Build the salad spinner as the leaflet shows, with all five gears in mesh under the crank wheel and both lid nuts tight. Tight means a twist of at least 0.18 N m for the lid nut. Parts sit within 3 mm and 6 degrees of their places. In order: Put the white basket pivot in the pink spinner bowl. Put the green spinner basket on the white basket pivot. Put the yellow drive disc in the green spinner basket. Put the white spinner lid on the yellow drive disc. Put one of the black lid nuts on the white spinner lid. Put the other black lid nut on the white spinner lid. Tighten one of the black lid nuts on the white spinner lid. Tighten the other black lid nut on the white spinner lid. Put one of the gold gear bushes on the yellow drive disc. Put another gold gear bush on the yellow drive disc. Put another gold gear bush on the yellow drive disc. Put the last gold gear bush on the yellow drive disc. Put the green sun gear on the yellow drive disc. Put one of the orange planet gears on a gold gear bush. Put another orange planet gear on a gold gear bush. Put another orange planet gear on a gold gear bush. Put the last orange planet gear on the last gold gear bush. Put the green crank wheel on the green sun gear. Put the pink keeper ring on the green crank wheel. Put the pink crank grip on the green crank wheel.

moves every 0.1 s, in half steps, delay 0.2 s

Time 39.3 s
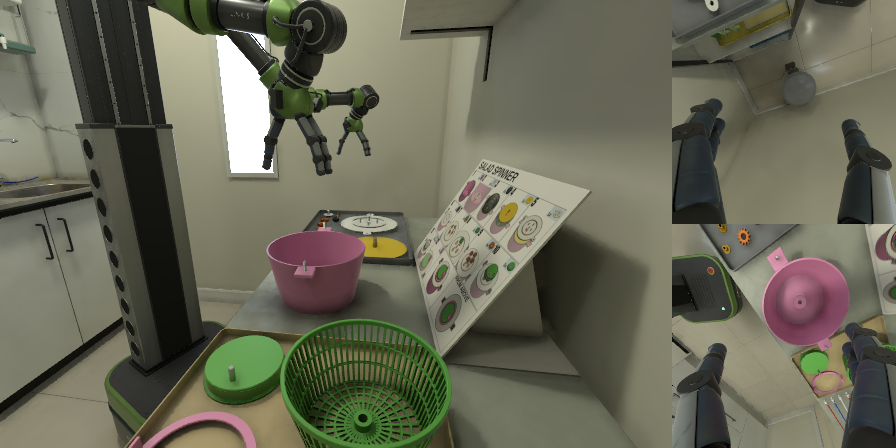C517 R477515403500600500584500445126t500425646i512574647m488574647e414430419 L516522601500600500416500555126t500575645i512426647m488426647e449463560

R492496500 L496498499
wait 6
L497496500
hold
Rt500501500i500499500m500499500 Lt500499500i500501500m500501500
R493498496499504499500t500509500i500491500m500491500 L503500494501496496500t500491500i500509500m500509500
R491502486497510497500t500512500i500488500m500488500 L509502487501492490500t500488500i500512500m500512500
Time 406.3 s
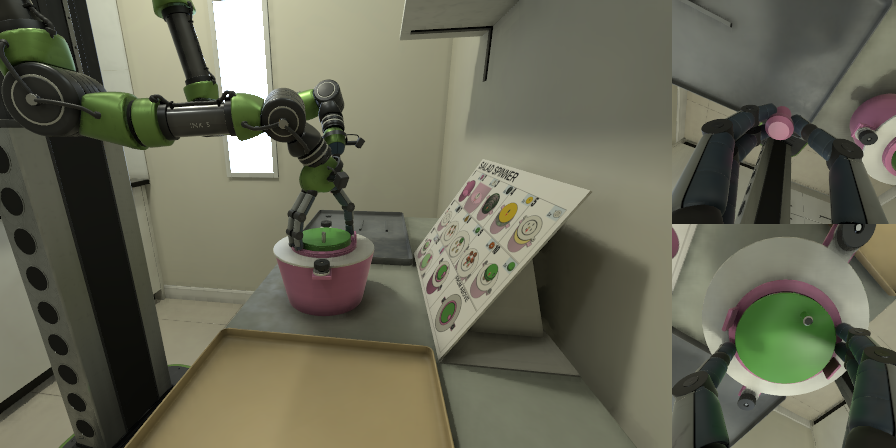C517 R492548396502600496418499443111t500436647i512564648m488564647e391487379 L496535462499600508520508402012t500514645i512484646m488486647e408490482

Ri500495501m500493501
Rt500508501i500492501m500492501
R497498500
hold
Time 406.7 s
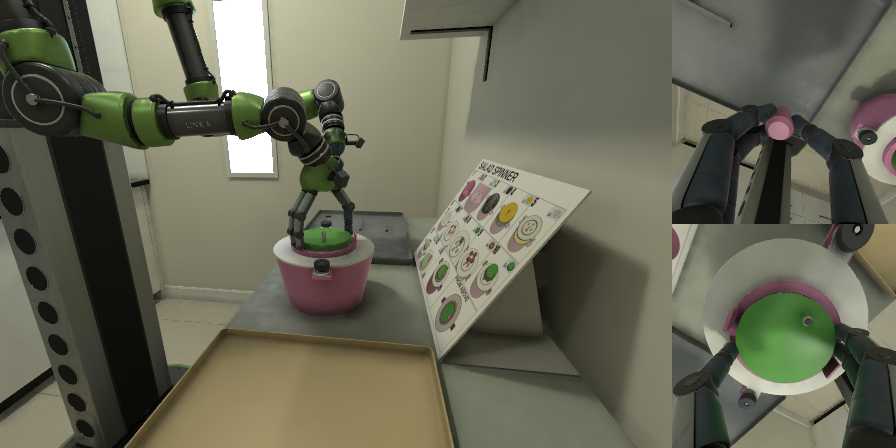C517 R492548396502600496418499443103t500441647i512561648m488561648e391487379 L496535462499600508520508402012t500514645i512484646m488486647e408490482

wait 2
R497504500m500494501
R494508500t500503500i500497500m500497500
Rt500499500i500501500m500501500
R494504500t500498500i500502500m500502500
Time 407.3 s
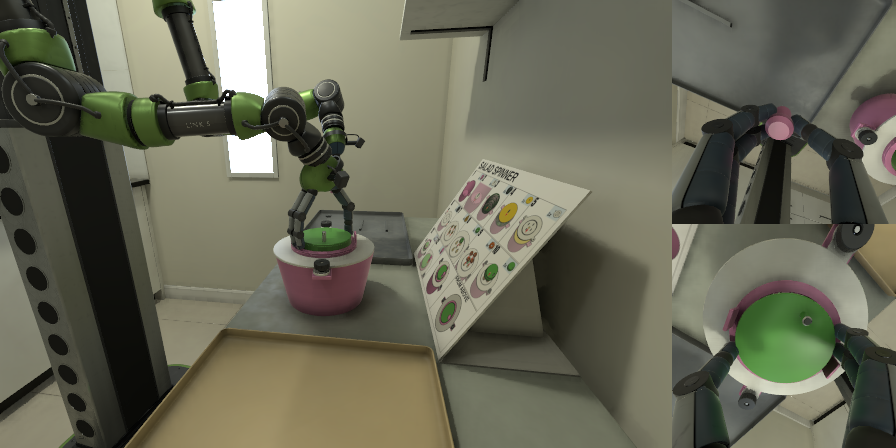C517 R492548396502600496418499443102t500441647i512560648m488560647e391487379 L496535462499600508520508402012t500514645i512484646m488486647e408490482

R496486499500500500500t500497501i500503501m500503501
R496464496t500496501i500504501m500505501 L498498496
R492436482t500492500i500510499m500509500 L496498478
R488420462t500485497i500513497m500514497 L492496452t500494498i500507497
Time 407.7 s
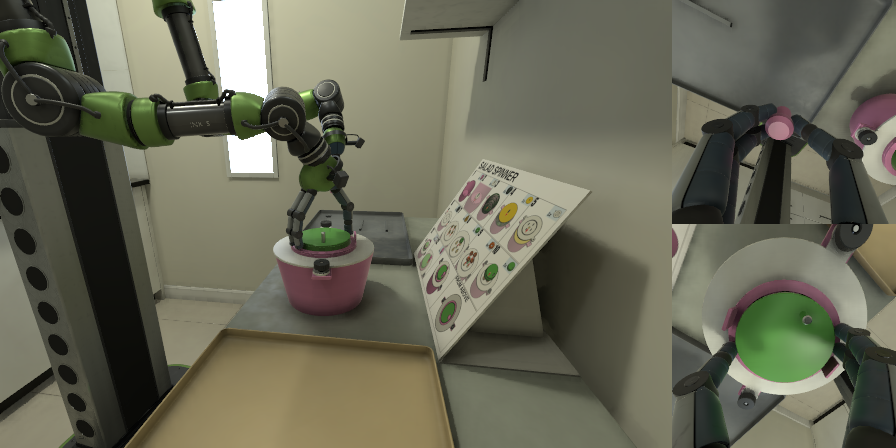C517 R492547396501600496418499443108t500438647i512563648m488563648e391488379 L496536462499600508520508402012t500514645i512484646m488486647e408490482

R480426427501500501500t500487496 L489496417
R474440395t500491496i500507497 L488494389
R469454374503500503500t500496498 L485494368
R467462364t500498499 L485494359
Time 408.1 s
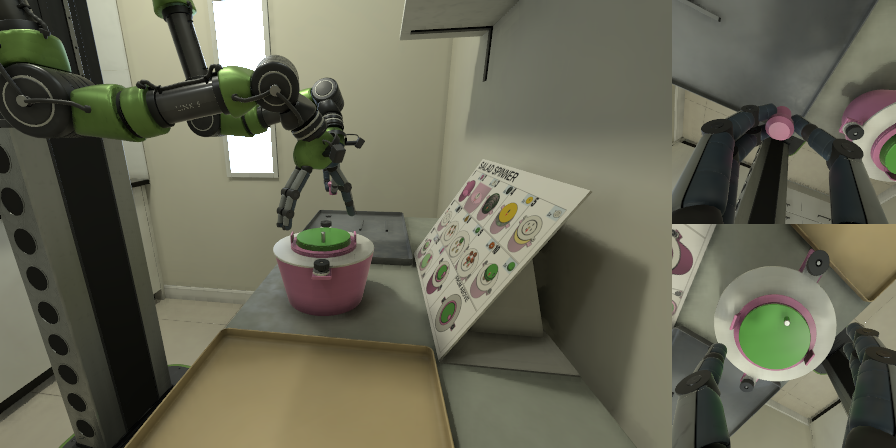C517 R490536388502600497418499443126t500424645i512576646m488576646e389488378 L495535454499600508520508402012t500514646i512484646m488486647e408490481

R465462363 L482496356t500493497m500507497
R465462366501500501500 L482496356t500491497i500508497
R465462366 L482496356t500490496i500509497m500508497
R467462367501500501500 L483494358
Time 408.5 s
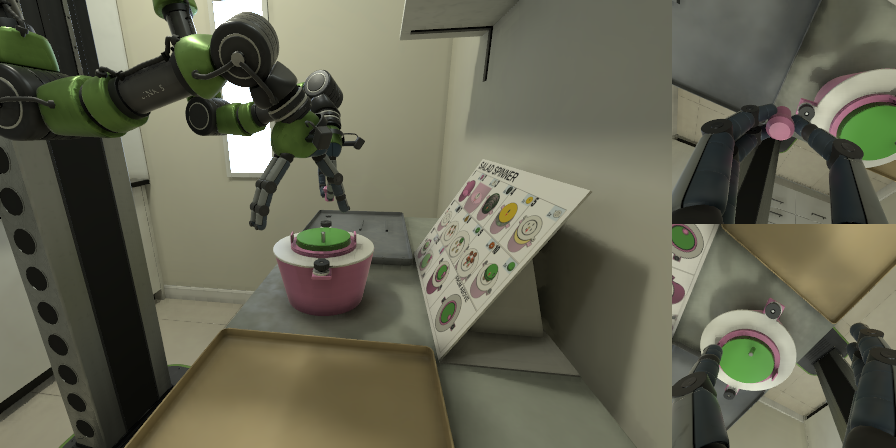C517 R485529366501600498418500443126t500421643i512578644m488577645e386489373 L494535430499600508520508402012t500514646i512484646m488486646e411489476

R466464371 L483494358
R469466380501500501500 L483494358
R473472402 L484494361
R481478429 L486496373
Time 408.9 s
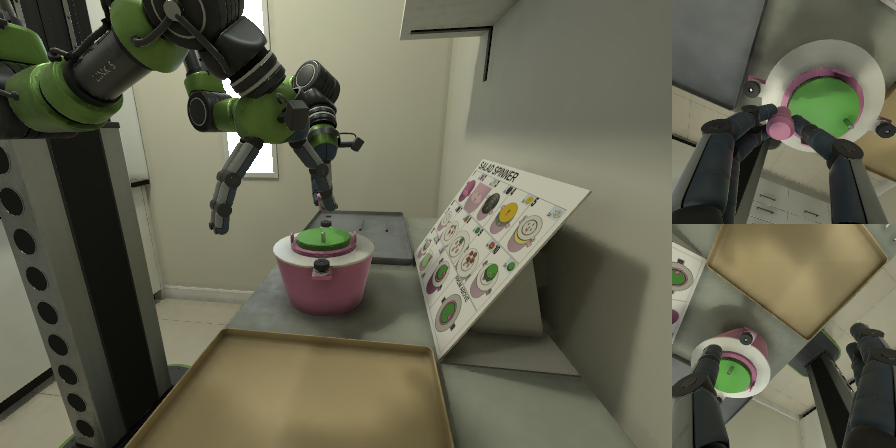C517 R480523344501600499418500443126t500421643i512578644m488577645e387488368 L491534407498600508520509402011t500514645i512484646m488487646e416487468

R488488459 L487504404
R492492482499500501500 L490512440
L494512471
R497496503
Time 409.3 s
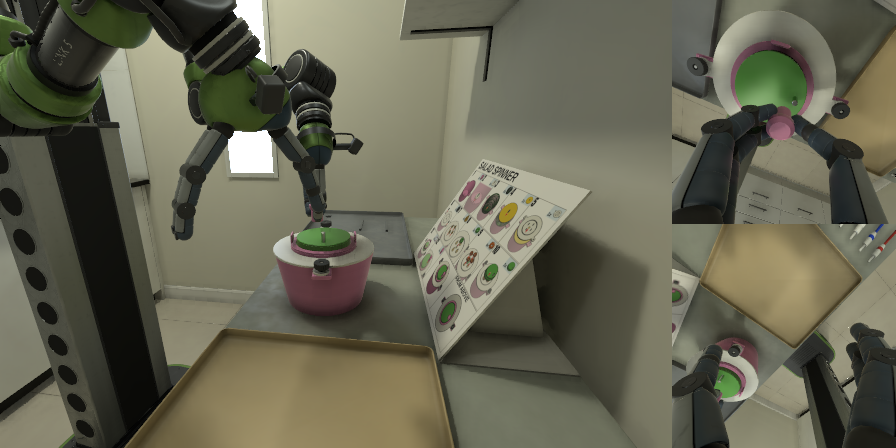C517 R477520332500600500418500443126t500421643i512578644m488577645e389487363 L489534387498600508520509402011t500514645i512484646m488487646e421482457

hold
hold
hold
hold
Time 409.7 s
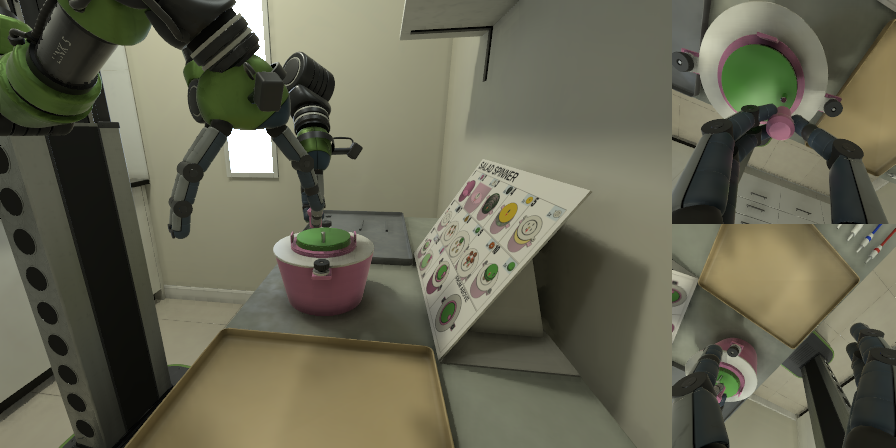C517 R477520332500600500418500442126t500421643i512578644m488577645e389487363 L489536384499600508520508402011t500514645i512484646m488487646e422481455

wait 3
R499498504 L499498504
hold
R499498504
L497500503
hold
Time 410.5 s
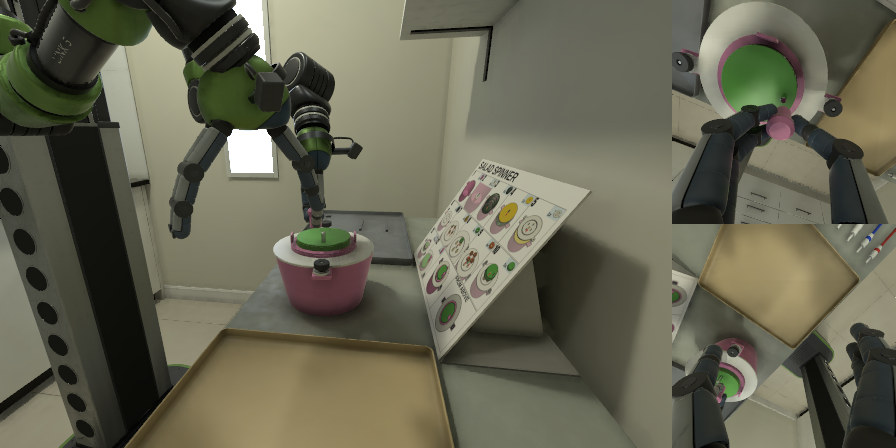C517 R477520332500600500418500443126t500421643i512578644m488577645e389487363 L489536384499600508520508402011t500514645i512484646m488487646e422481455

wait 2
L500498503
L504500504
L509502505497500500500
L510504507
L512506508496500499500
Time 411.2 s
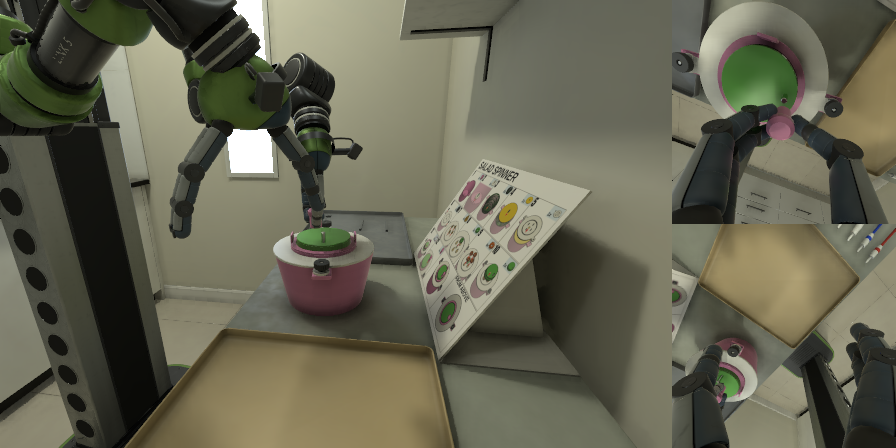C517 R477520332500600500418500443126t500421643i512578644m488577645e389487363 L489536384499600508520508402011t500514645i512484646m488487646e422481456

L512506508
L509508505
L506510503
L503512503
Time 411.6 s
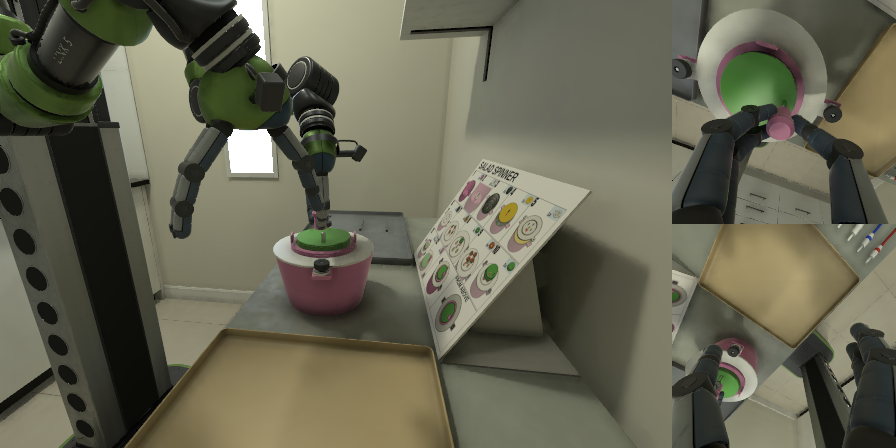C517 R477520332500600500418500443126t500421643i512578644m488577645e389487363 L491537385499600506520506402011t500514645i512484646m488487646e423481456

L500512503
L497512503
L499512501
L499512501
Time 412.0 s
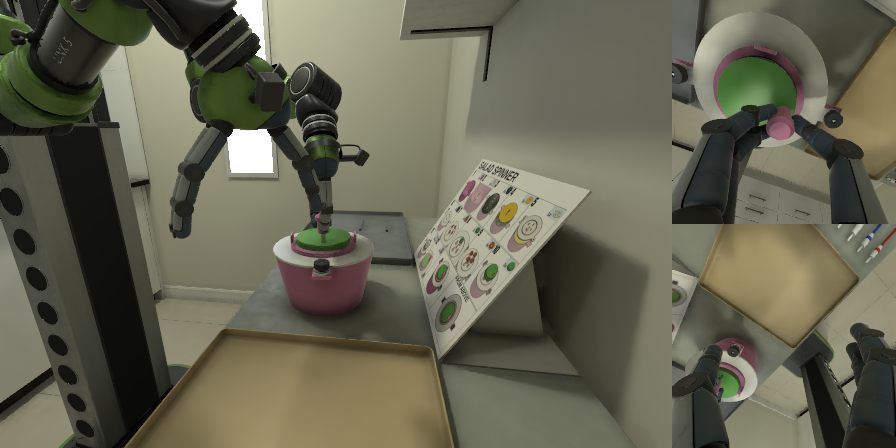C517 R477520332500600500418500443126t500421643i512578644m488577645e389487363 L492539385499600506520506402011t500514645i512484646m488487646e423481456

L499512501
L497512503
L497512503
L497512503
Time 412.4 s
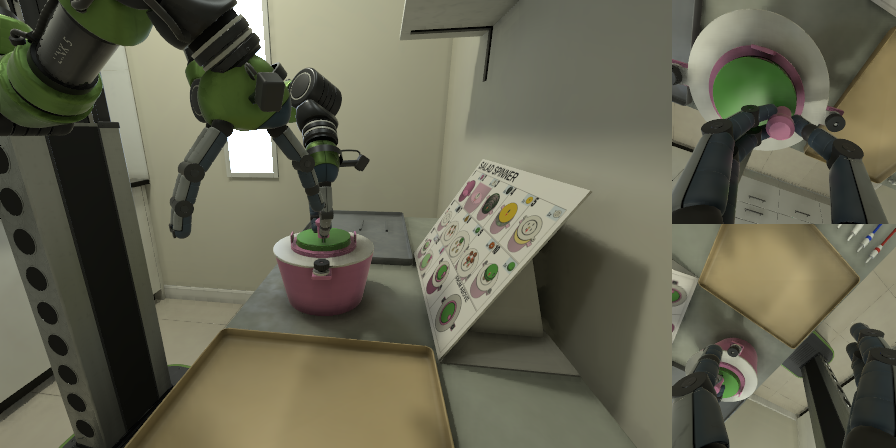C517 R477520332500600500418500443126t500421643i512578644m488577645e389487363 L492541385499600506520506402011t500514645i512484646m488487646e423481456

L499512501
hold
hold
L497504503
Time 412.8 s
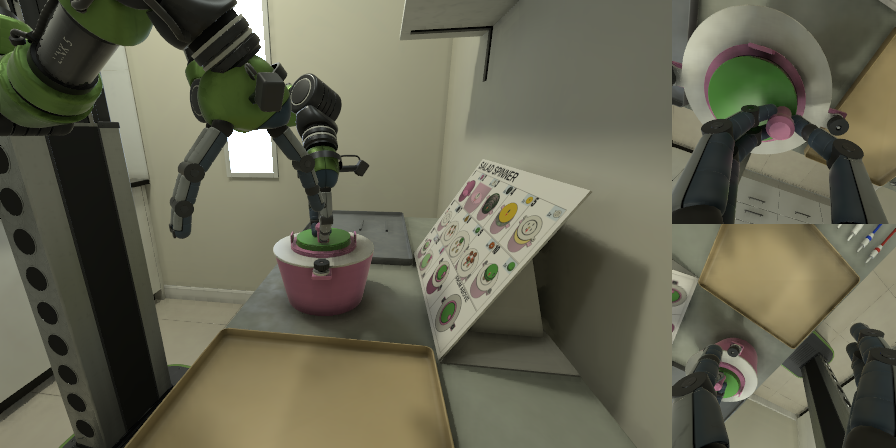C517 R477520332500600500418500443126t500421643i512578644m488577645e389487363 L492544385499600506520506402011t500514645i512484646m488487646e423481456

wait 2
L497502503
L497498503
L497496503
L497494503
L497492503t500493498i500506498m500505498
L497490503t500494498
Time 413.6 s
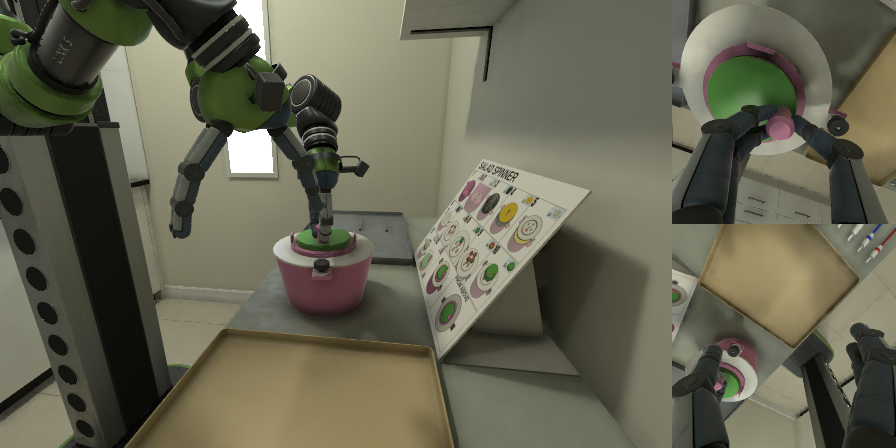C517 R477520332500600500418500443126t500421643i512578644m488577645e389487363 L492544385499600506520506402011t500514645i512484646m488487646e423481456

hold
Lt500493497
Lt500491497i500507498m500506498
Lt500490496i500508497m500507497
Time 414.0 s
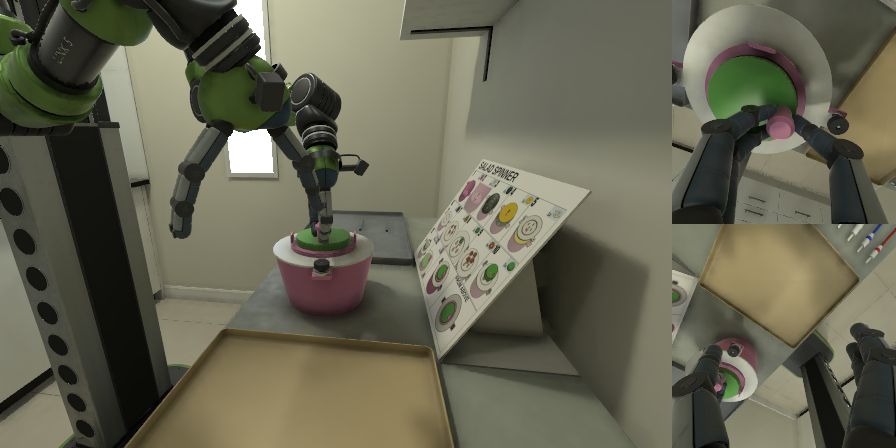C517 R477520332500600500418500443126t500421643i512578644m488577645e389487363 L492543385499600506520506402012t500515646i512484646m488486646e423481456

hold
hold
L497498503
hold
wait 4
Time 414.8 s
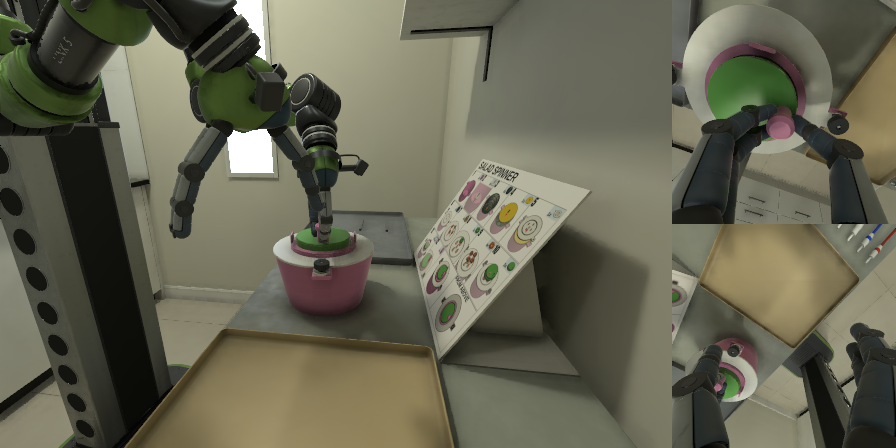C517 R477520332500600500418500443126t500421643i512578644m488577645e389487363 L492543385499600506520506402011t500514645i512484646m488487646e423481456

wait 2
L499496501t500492497i500507498m500506498
L500494500t500497499i500503499m500502499
Lt500501500i500499500m500499500
L500494503t500502500i500498500m500498500
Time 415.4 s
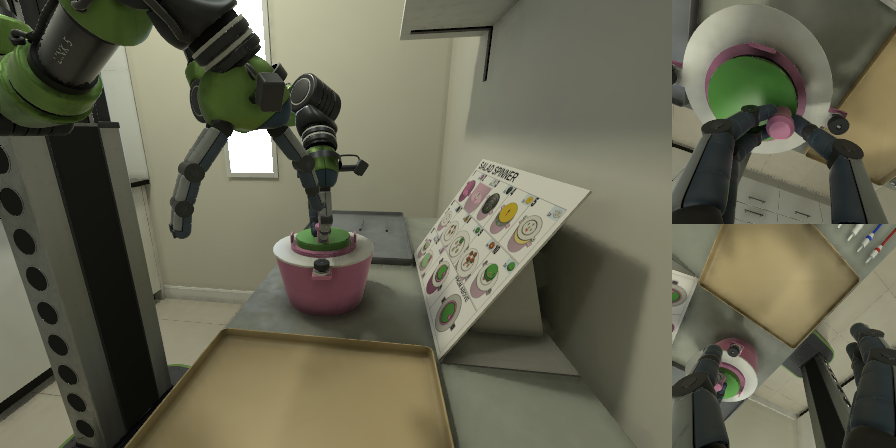C517 R477520332500600500418500443126t500421643i512578644m488577645e389487363 L492543385499600506520506402012t500514645i512484646m488487646e423481456

Lt500503500i500497500m500497500
Lt500504500i500496500m500496500
Lt500512500i500488500m500488500
L499496501t500510500i500490500m500490500
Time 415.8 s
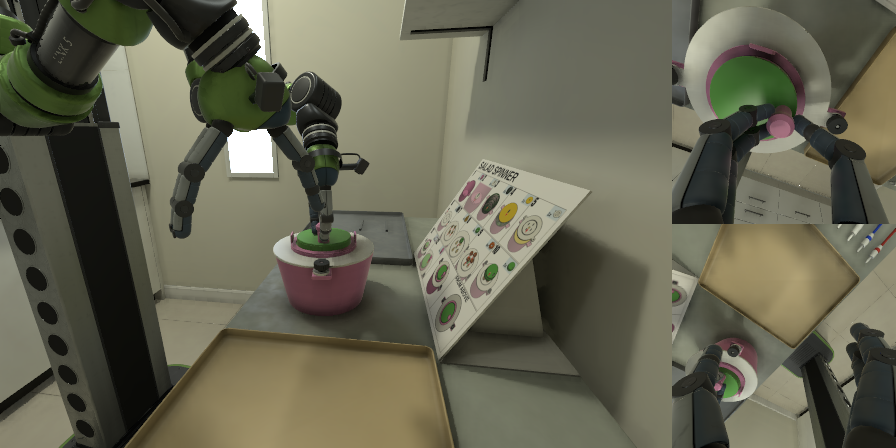C517 R477520332500600500418500443126t500421643i512578644m488577645e389487363 L492543385499600506520506402017t500517646i512481646m488484646e423481456

L499478501i500495500
L497456506
L500442533i500501500
L502442566
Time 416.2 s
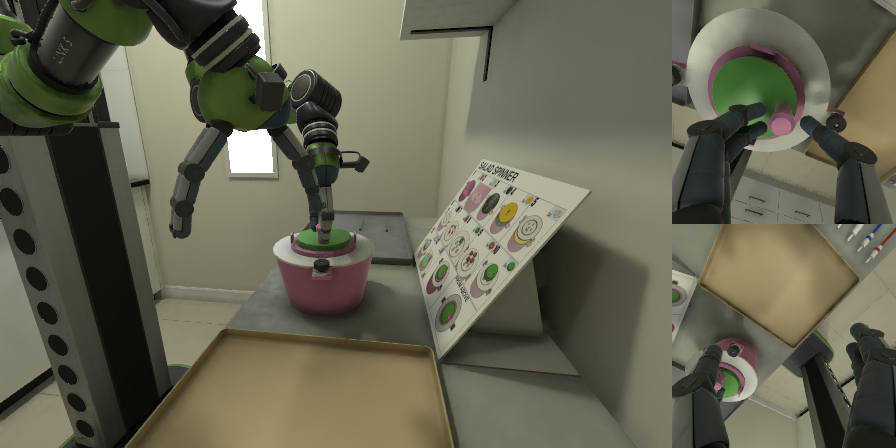C517 R477520332500600500418500443126t500421643i512578644m488577645e389487363 L492541385499600506520506402037t500527646i512472647m488474646e423481456

L505452602497500500500
L507464626
L509474641
L508478645
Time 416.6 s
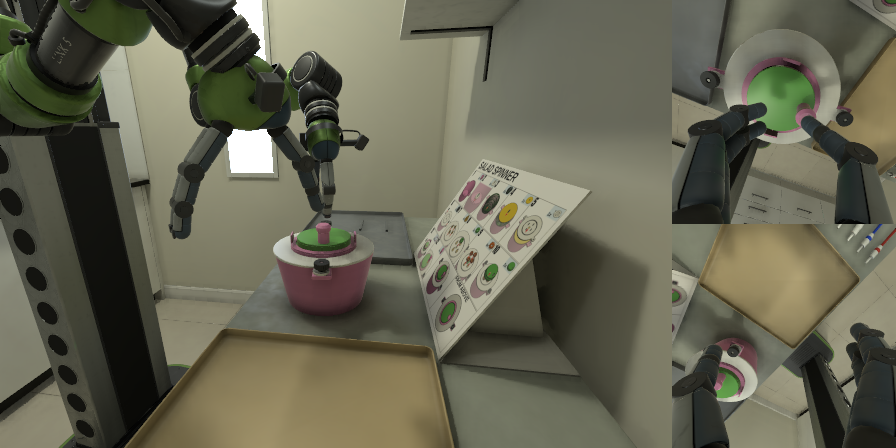C517 R477520332500600500418500443126t500421643i512578644m488577645e389487363 L493532396500600505520505402037t500528646i512473646m488473646e421483461

L510478647500500500500
L508478645499500499500
L508478645
L508480645499500501500
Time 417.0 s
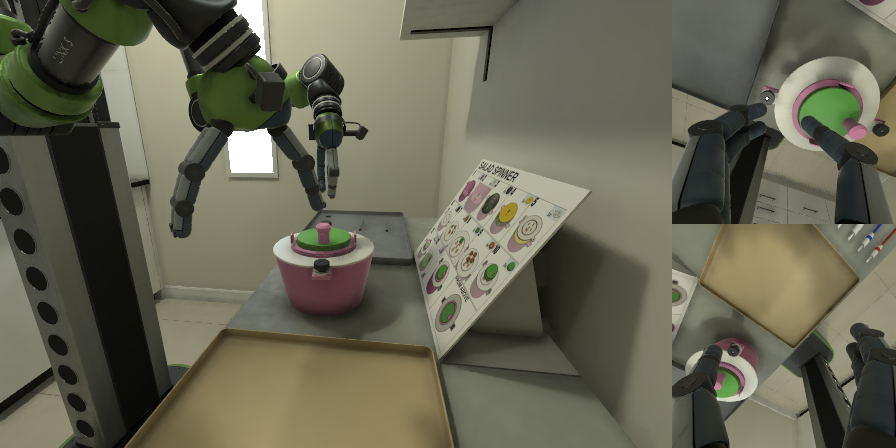C517 R477520333500600500418500443126t500421643i512578644m488577645e389487363 L495528420500600503520503402037t500528646i512473646m488473646e415487471

L510480647499500501500
L510478647
L510480647500500500500
L510478644499500499500
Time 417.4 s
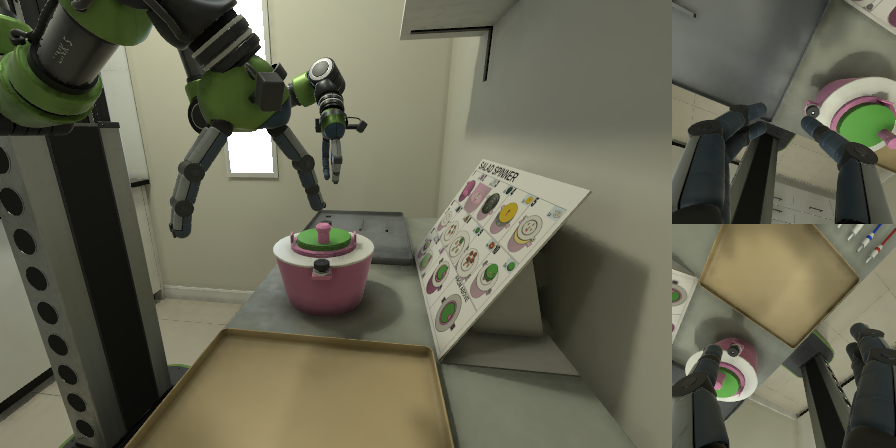C517 R477520333500600500418500443126t500421643i512578644m488577645e389487363 L497525444500600502520502402037t500528646i512473646m488473646e411489478

L508480640
L508480631
L506484609
L504488579
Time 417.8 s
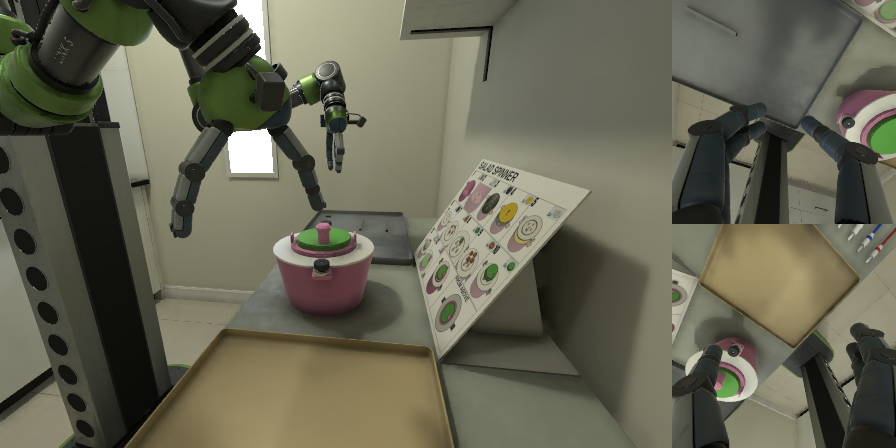C517 R477520333500600500418500443126t500421643i512578644m488577645e389487363 L498522467500600500520500402037t500528646i512473646m488473646e411489483

L501492547
hold
L499496507500500500500
L499498501
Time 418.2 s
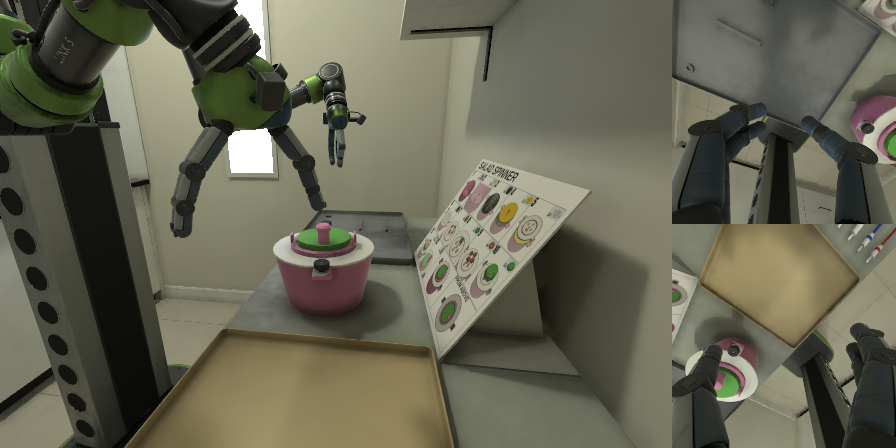C517 R477520333500600500418500443126t500421643i512578644m488577645e389487363 L499520480500600500519500402037t500528646i512473646m488473646e413489487

hold
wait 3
L497498497
hold
hold
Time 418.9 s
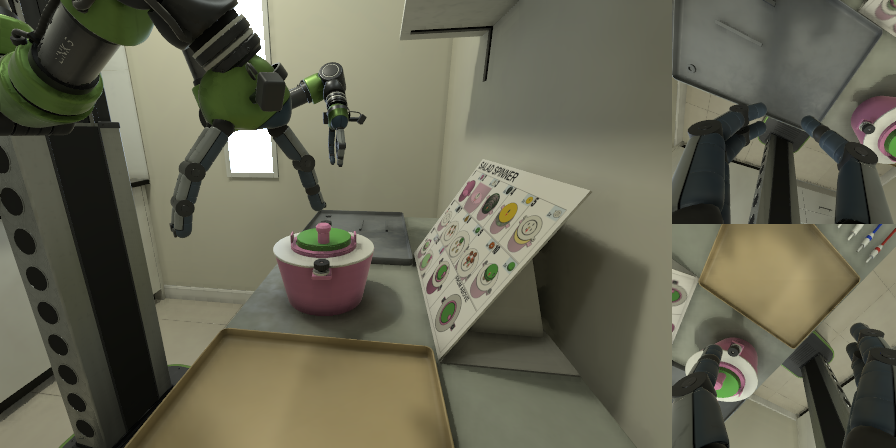C517 R477520333500600500418500443126t500421643i512578644m488577645e389487363 L499520481500600500519500402037t500528646i512473646m488473646e414489487

L499500499
hold
hold
hold
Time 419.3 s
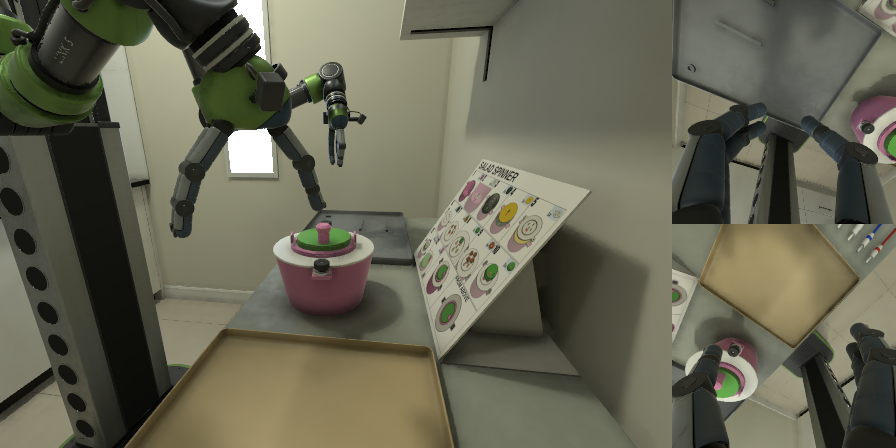C517 R477520333500600500418500443126t500421643i512578644m488577645e389487363 L499520480500600500519500402037t500528646i512473646m488473646e413489487

hold
hold
hold
hold
